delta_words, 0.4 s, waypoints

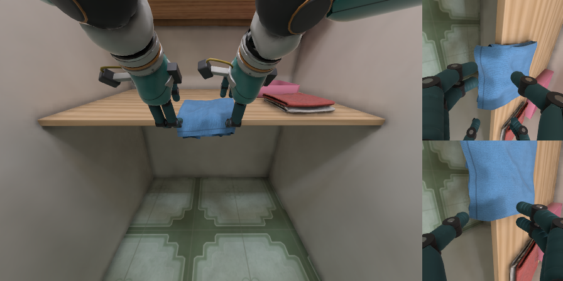R 43 95 353, -15 67 73, 0 -74 67, 63, tips 0 -41 146, 12 39 147, -12 40 147. L -86 94 335, 5 68 73, 0 -73 68, 43, tips 0 33 146, 12 -28 147, -12 -27 147. Base. Head 2 28. Camera 952, 0 47 88, 100 0 0

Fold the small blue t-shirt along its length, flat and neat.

R left 1 up 16 away 11 tipnear 4 tipright 1 close 20t500508500i500489500m500488500 L right 1 up 18 away 16 tipnear 4 cw 2 tipright 2 close 5t500498500i500500500m500500499 B500500500 E500500
